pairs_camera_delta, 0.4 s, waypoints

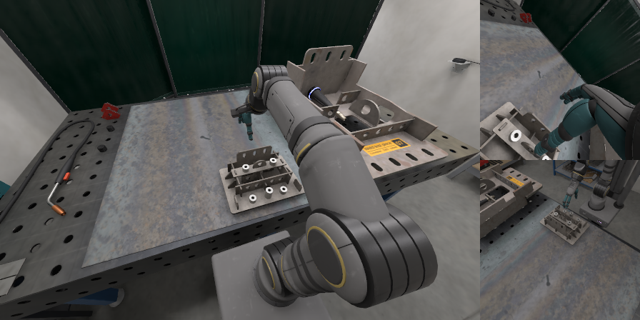R 19 -107 543, 0 69 73, -30 -69 65, 81, tips 13 -10 103, 18 89 104, 3 89 105. Base. Camera 627, 0 -69 -73

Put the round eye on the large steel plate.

position x=+14 y=+10 z=+16 rotation rx=-0.2 ry=-0.7 rz=+0.6 grip=-2 thumb thumb_x=+0 thumb_y=+6 thumb_z=+1 index index_x=+0 index_y=-6 index_z=+1 middle middle_x=+0 middle_y=-6 middle_z=+0 | base forward=+0 left=+0 turn_left=+0.0
